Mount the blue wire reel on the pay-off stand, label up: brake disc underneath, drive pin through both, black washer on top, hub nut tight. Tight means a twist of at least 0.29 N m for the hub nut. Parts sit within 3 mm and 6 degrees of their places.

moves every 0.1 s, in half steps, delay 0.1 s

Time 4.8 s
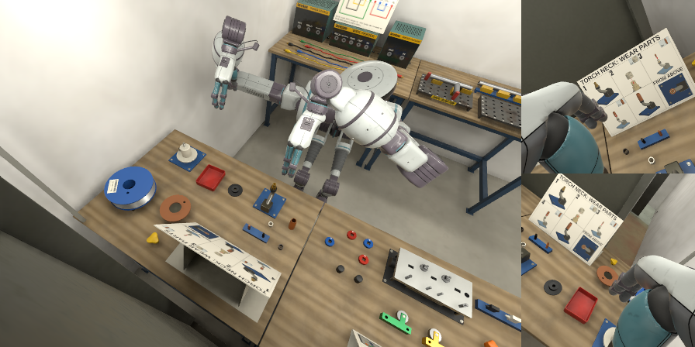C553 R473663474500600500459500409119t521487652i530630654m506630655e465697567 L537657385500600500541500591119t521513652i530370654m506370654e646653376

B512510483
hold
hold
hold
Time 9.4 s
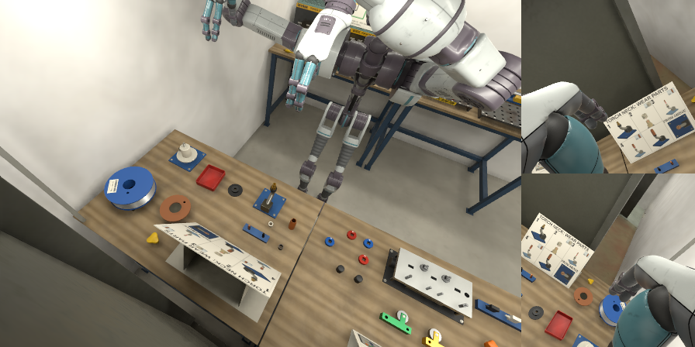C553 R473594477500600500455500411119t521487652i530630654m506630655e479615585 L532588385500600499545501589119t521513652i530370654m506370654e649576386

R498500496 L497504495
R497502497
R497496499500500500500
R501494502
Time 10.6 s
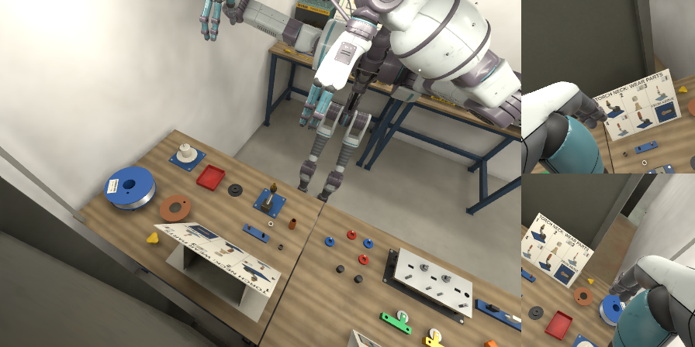C553 R473594476500600500455500410119t521487652i530630654m506630655e479615586 L546598378490594532535473590119t521514652i530370654m506370654e667593374

L616550470572472513500
L615546473574470512500e627602474
L618536474575470509500e628594487
L619528476575468509500e627590498
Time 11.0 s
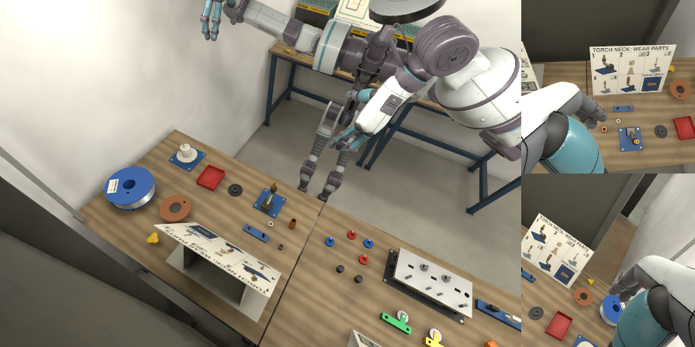C553 R473594476500600500455500411119t521487652i530630654m506630655e479615586 L565606374474571565524440576119t521514652i530370654m506370654e686609369

L619520476574468508500e628586509
L619512480574468508500e629578522
L621506481573470506500e630572532
L624498482573470506500e633562544
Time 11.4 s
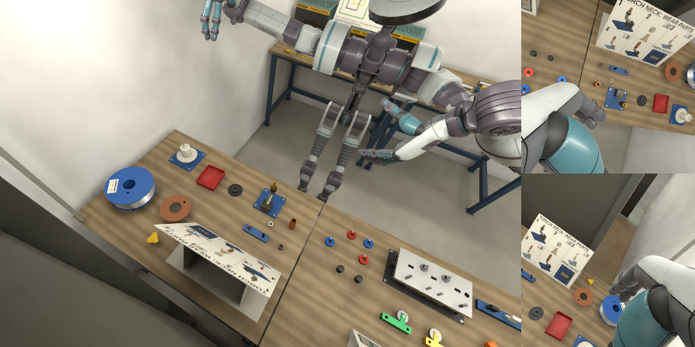C553 R473594476500600500455500410119t521487652i530630654m506630655e479615585 L588610371453530583516410542119t521514652i530370654m506370654e712627370

R498510496497500499500 L628498480573470506500e634554557
R497522488494498496500 L629494480573470506500e637546567
R498540477489496494500 L629488480573472506500e633532577
R497556466484494494500 L629490480572474504500
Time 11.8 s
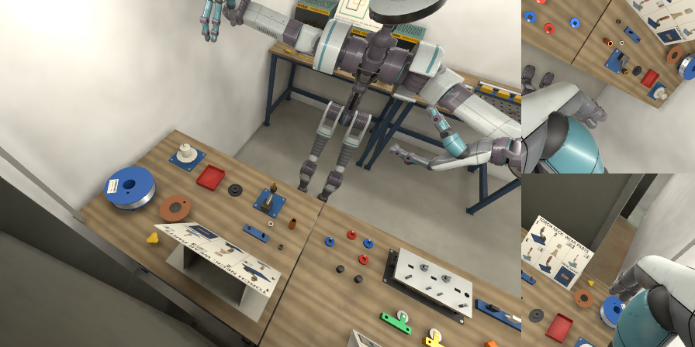C553 R473596475501600497456498410119t521487652i530630654m506630655e478618585 L612607367434487574516401497119t521514652i530370654m506370654e739638382

R502558457477492493500 L629476480571474507500
R508566450476492491500 L628476480571474507500
R517562446473492490500 L597466472570472507500
R522556443473494490500 L553458462568470508500
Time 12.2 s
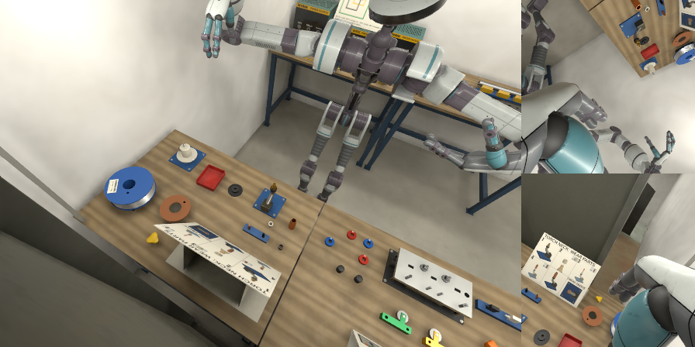C553 R473608466507598483460487409119t521487652i530630654m506630655e474642576 L638602362423453544525415454119t521514652i530370654m506370654e765640401

R529554438471494489500 L478456442570464509500
R532554432471492489500 L413456426574460508500e490504489
R533550428473494488500 L388466420574460508500e473510471
R531544428479496488500 L401476425572464508500e474510472
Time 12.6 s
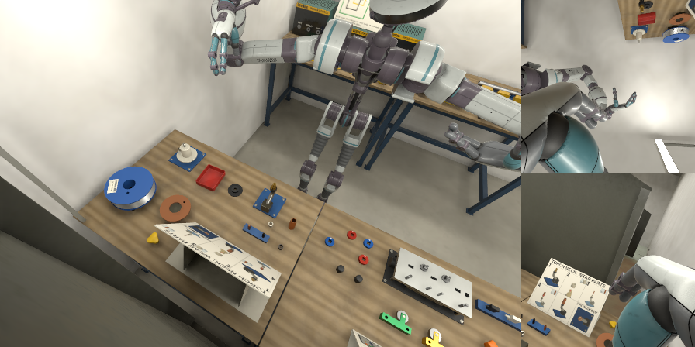C553 R480618453515592464463472412119t521486652i530630654m506630655e475666565 L637593350421438498544447428119t521514652i530370654m506370654e771639408

R529542429488496488500 L427488433570466509500
R525544431498496490500 L445496438572468508500
R524548429506498493500 L454510440575470509500
R524548427506498495500 L460522442576472511500
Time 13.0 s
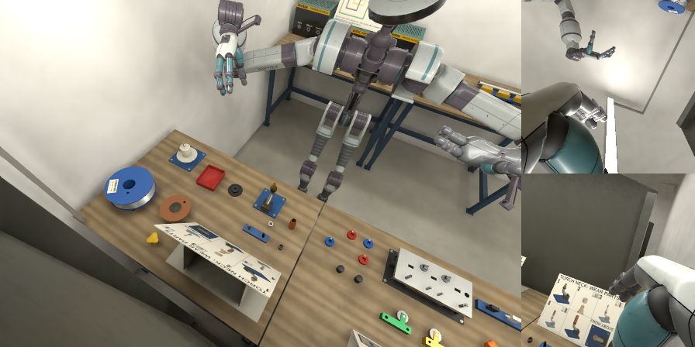C553 R487629436524587458463468413119t521486652i530630654m506630655e476674559 L620590331433449446566493425119t521514652i530370654m506370654e764642401

R524544429506498495500e488490466 L469534448573476510500
R523536436505498496500e490498459 L481542458567478511500
R527528444505498497500e492502453 L488546468562480511500
R532528445504498498500 L493556475562480511500e461590487
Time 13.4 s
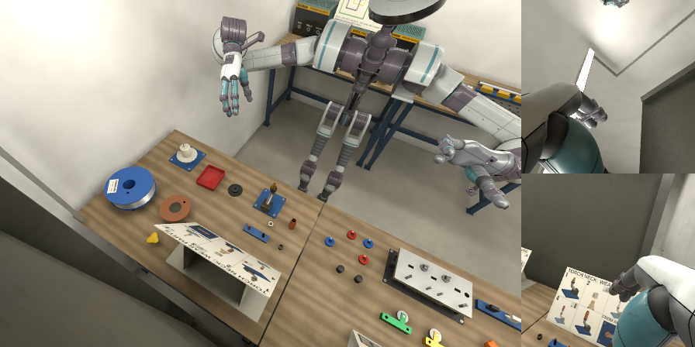C553 R491636424527588462463473411119t521486652i530630654m506630655e474672553 L615596321445475420575528440119t521514652i530370654m506370654e761648398

R536526446504496498500 L498554477562478511500e457588487
R533534438507498501500 L503564479562478511500e456586492
R531538428510502502500 L507570486562478511500e460578494
R530542422513506505500 L513580494565476512500e465568501
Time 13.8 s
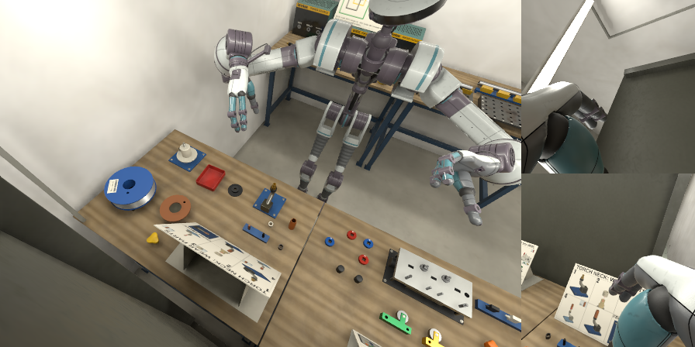C553 R498643413529590467465477409119t521486652i530630654m506630655e473674541 L615610315458509410578554469119t521514652i530370654m506370654e753665396

R531548419514510507500 L519598502572472513500e468562502
R532544421513512509500 L529604515577468513500
R532546426514512511500 L538614529578466512500
R532544430513512514500 L547614540578464510500
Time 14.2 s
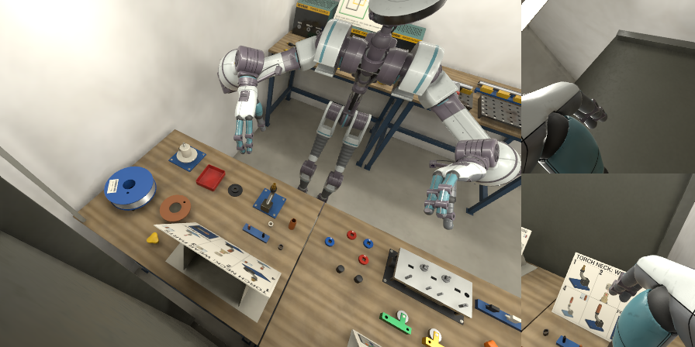C553 R504652397524594474460485409119t521486652i530630654m506630655e474676522 L619630316471549418574566513119t521514652i530370654m506370654e747677396

R532546432511512515500 L553616548577462509500
R534548431510512517500 L558616559573460506500
R536546430511512519500 L561616571572458502500
R538542434510512522500 L563604579565460498500
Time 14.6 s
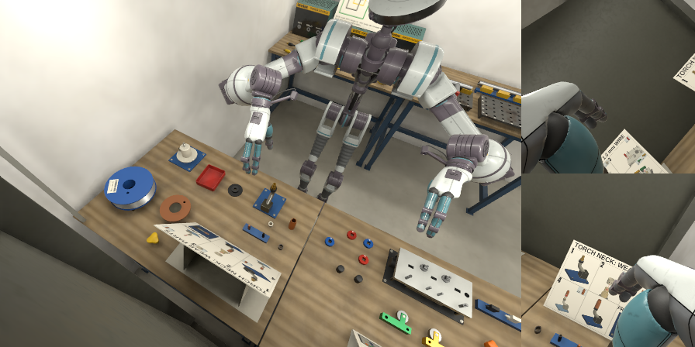C553 R511662382511598482454489412119t521486652i530630654m506630655e480678499 L631658328485586452557548567119t521514652i530370654m506370654e749683401

R536538439508512523500 L563586579558464497500e524494518
R530530451505510520500 L553560566545472497500
R523520465503508516500 L537536547531480495500
R511512482502504510500 L519518527515488495500
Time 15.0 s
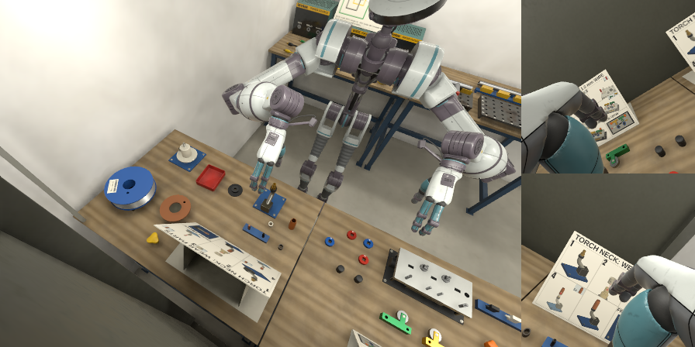C553 R517669371498599487449487415119t521486652i530630654m506630655e484678488 L642674343492598480540522589119t521514652i530370654m506370654e754682405

R504504494 L505508511507496497500
hold
hold
R500500500
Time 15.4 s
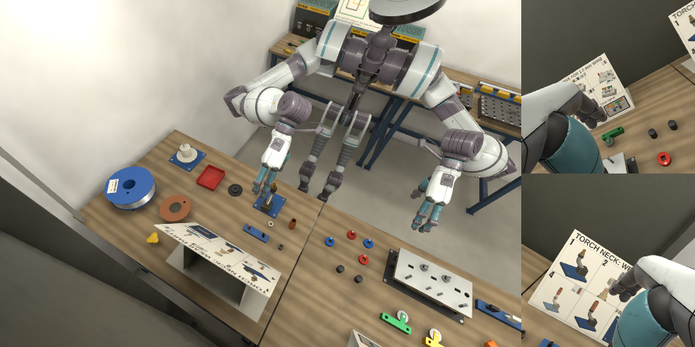C553 R519670369493599488448486416119t521486652i530630654m506630655e485678484 L644676346494599487536514592119t521514652i530370654m506370654e754682405

B500500499
B503502493
B507504484
B511507473
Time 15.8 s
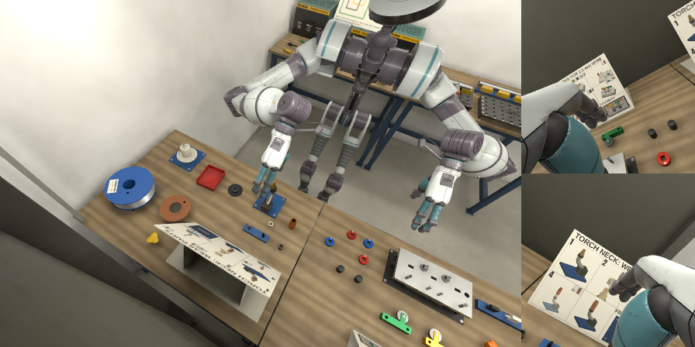C553 R518670370493599488448486416119t521486652i530630654m506630655e485678485 L644676346494599487537514592119t521514652i530370654m506370654e753682404

B516510462
B520513452
B524514443
B527516435
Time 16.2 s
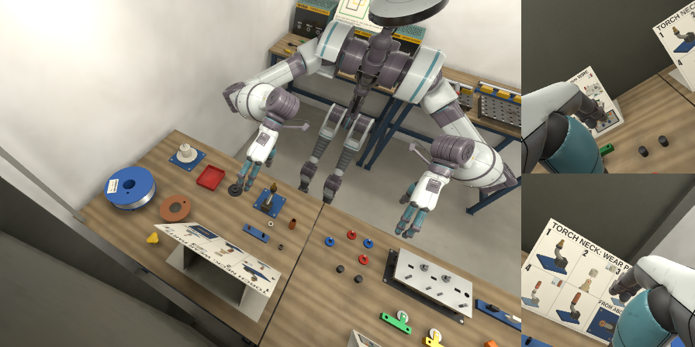C553 R502670377491599489438486423119t521486652i530630654m506630655e482678497 L623676338493599488548514587119t521514652i530370654m506370654e737682379

B531517428
B533519423
B535519419
B536520416
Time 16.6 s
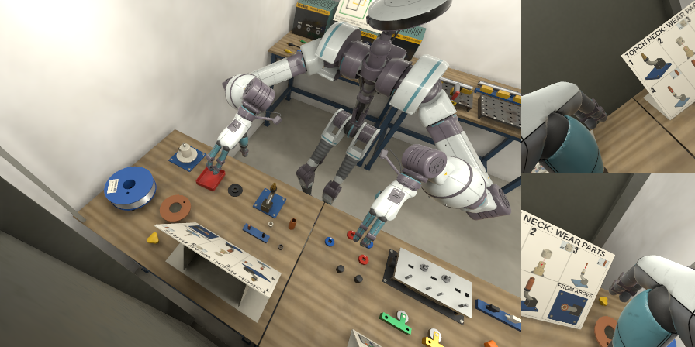C553 R479670391490599490426486435119t521486652i530630654m506630655e481678511 L592676332491599489562514577119t521514652i530370654m506370654e714682355

B537520414
B537520414
B536520416
B534520419
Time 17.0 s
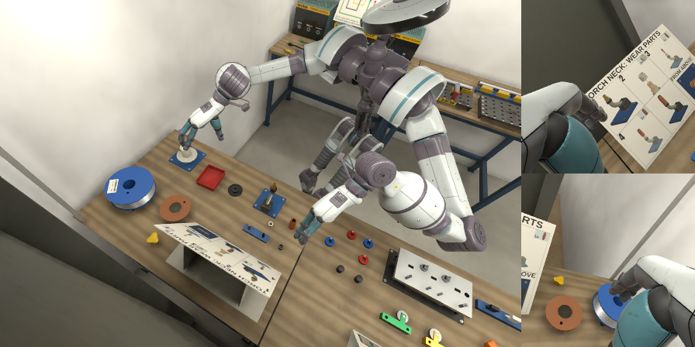C553 R452670415488599493412486454119t521486652i530630654m506630655e483678532 L548676331489599492579514560119t521514652i530370654m506370654e672682324

B533519423
L503498501 B531517428
B528516435
B524514442
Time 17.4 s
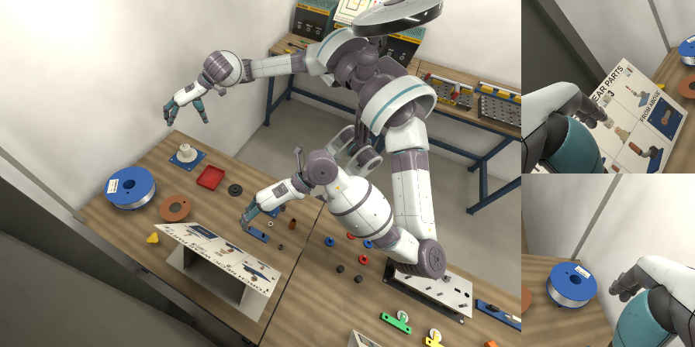C553 R434670443487599496404486475119t521486652i530630654m506630655e489678550 L509676340487599494590514541119t521514652i530370654m506370654e628682306

B520512451
B516509461
B511507472
B507505483
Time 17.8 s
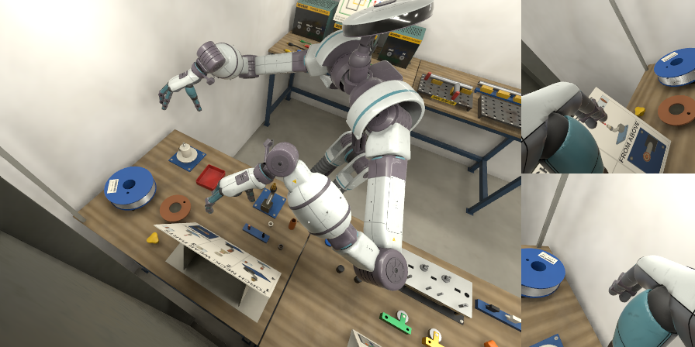C553 R425671464486599498402486489119t521486652i530630654m506630655e496678561 L484676351487599496595514528119t521514652i530370654m506370654e598682300

B503502493
hold
hold
hold
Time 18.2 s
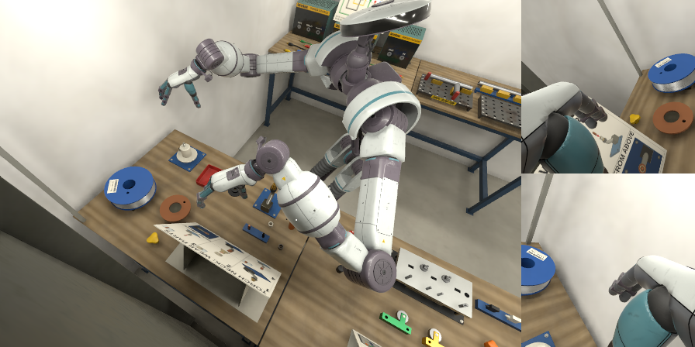C553 R424671468486599498401486492119t521486652i530630654m506630655e497678563 L479676353486599497596514525119t521514652i530370654m506370654e591682299

hold
hold
hold
Rt500495498i500506497m500503498
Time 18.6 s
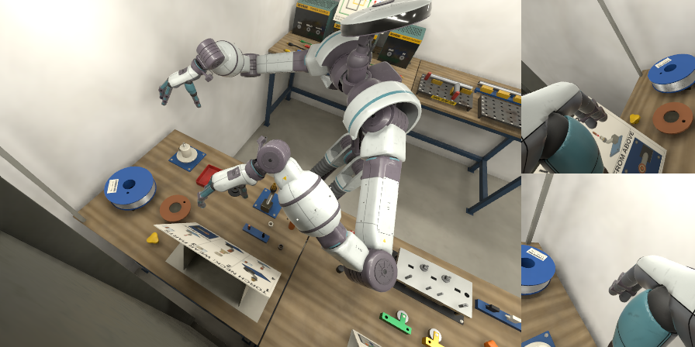C553 R424670468486599498401486492119t521486652i530630654m506630655e497678563 L480676353486599497596514525119t521514652i530370654m506370654e592682299

Rt497485493i500513493m500512493
Rt501476485i500525483m500521486
Rt501476482i500524481m500522484
Rt502483486i500515486m500519483
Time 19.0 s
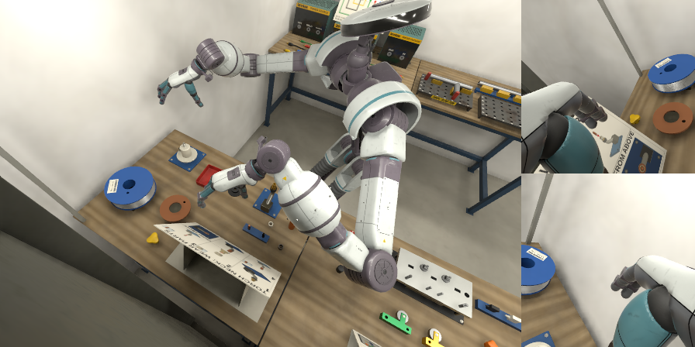C553 R424670468486599498401486492119t520473646i530642647m506641648e497678563 L480676353486599497596514525119t521514652i530370654m506370654e592682299

Rt499491491i500509491m500511490
Rt499496495i500504496m500506494
hold
R499502494t500502501i500497503m500498503 Lt500498501i500502501m500502500
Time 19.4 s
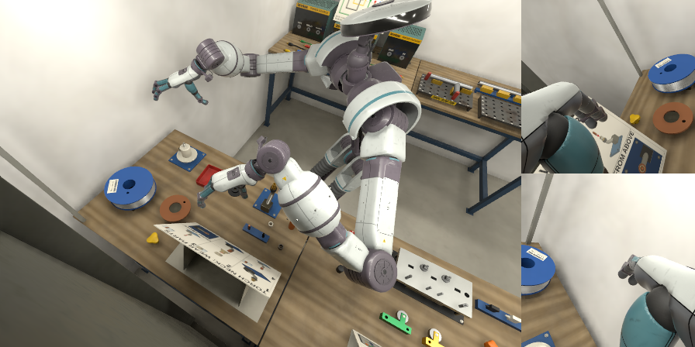C553 R424670468486599498401486492119t521456631i530659631m506659632e497678563 L480676353486599497596514525119t521514652i530370654m506370654e592682299

R499514470t500506505i500493507m500494507 L502502499t500496501i500505501m500505500
R496528440t500509509i500490509m500490509 L505504496501500497500t500496501i500504501
R496540416501498497500t500511510i500489510m500489510 L506506493501498497500t500496501m500501500
R497544404501498497500t501511509i500489509m500488509 L505504491501498497500t500491502i500504501m500501500
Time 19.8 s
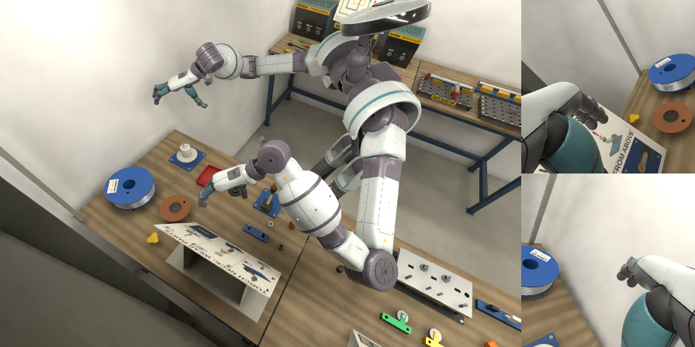C553 R424673463486599498401486492119t521460634i530654637m506655638e496679559 L480676354487599497596514525116t522510653i530375655m506374654e592682299

R499546397501498497500t501510506i500494504m500494504e477516422 L506506493501498497500t500499500i500501500m500502500
R497546398499498498500t500505504i500498501m500499500e479514422 L507504492500500496500i500501500
R495546399499498498500t500500499i500494502m500498500e483514420 L508504494500500496500
R495550399499498498500t500492495i500498501m500498501e487518420 L506504495501498497500
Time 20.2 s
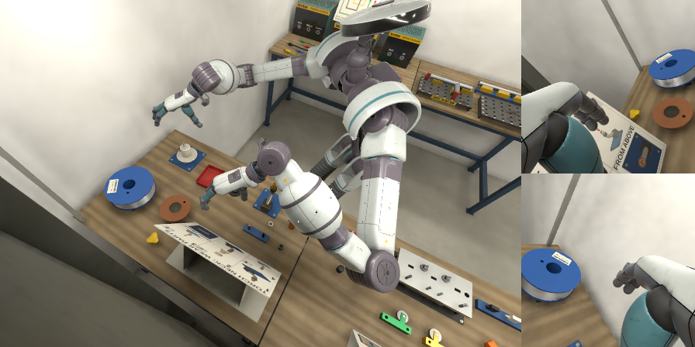C553 R423682443489599499401489490119t522473644i530644644m506645645e491683543 L481677352489599497596511526111t522507654i530377655m506375654e593681299

R493548400t500496497m500497502e489514419 L505506496501498497500
R491548400499498498500t500502501e491512418 L505506496501498497500
R493546400499498498500t500503501i500501500e494510417 L506506493501500497500
R497550398499498498500t500503501e497510413 L506506495503500497500
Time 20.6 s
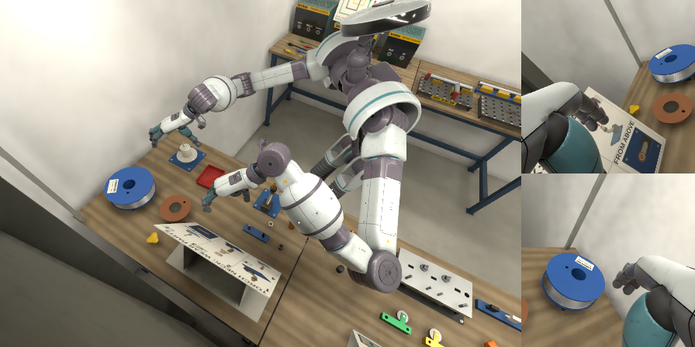C553 R422692422491600499401491489119t522468642i530642646m506643646e489686526 L483678351492600497596509527112t522508653i530376655m506376654e594681298

R496548396500498500500t500503502i500501500m500501500e499508412 L506504495
R496550396500498500500t500509504i500493503m500496502e501506411 L506504495501498497500
R492548398499498498500t500501500i500500501m500500501e503504412 L506502495501498497500
R492554402t500503501i500497501m500499500e509504414 L505502496501498497500
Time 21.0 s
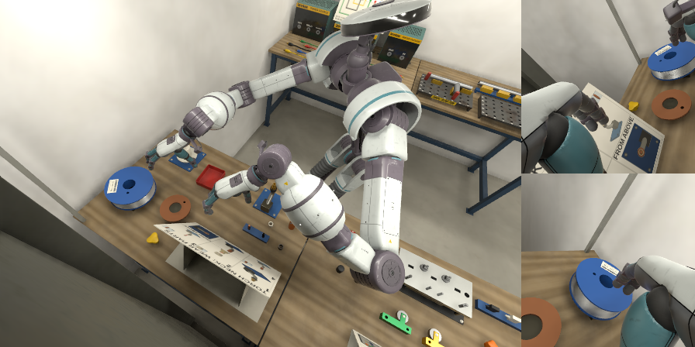C553 R421702401493600500401493488119t522474645i530642646m506643647e488687508 L484679350494600498596507528112t522508653i530376655m506376654e596680298

R494564410t500497499i500503498m500502499e512510422 L505502496501500497500
R496574420500500500500i500502499e517514432 L505504496501500497500
R498580439 L505504496501500497500
R496576458498498501500 L505500496501498497500
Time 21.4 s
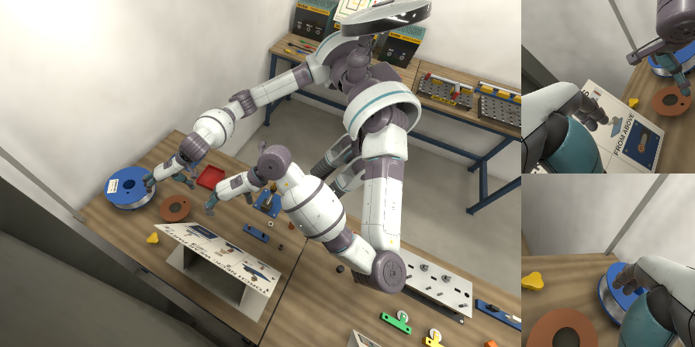C553 R420715383495600500401495488119t522475645i530641646m506642647e491688491 L485680349496600499596504528112t522508653i530376655m506376654e596680297

R499570478
R498558492 L504500500
R499532498 L503500501499500498500
L502500499
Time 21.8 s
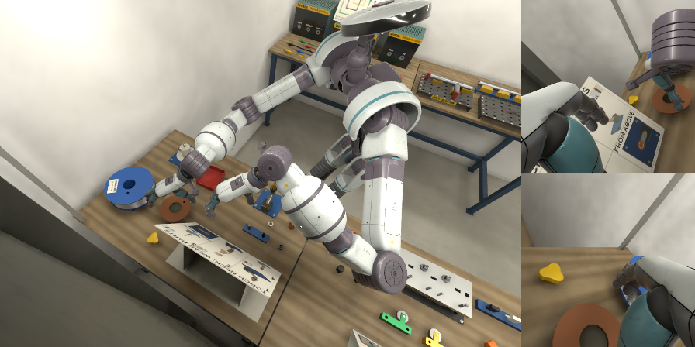C553 R420730376495600500401495487119t522474644i530643646m506643647e495693486 L486680348497600499596503529112t522508653i530376655m506376654e597679297

hold
hold
R500504500
R502526504
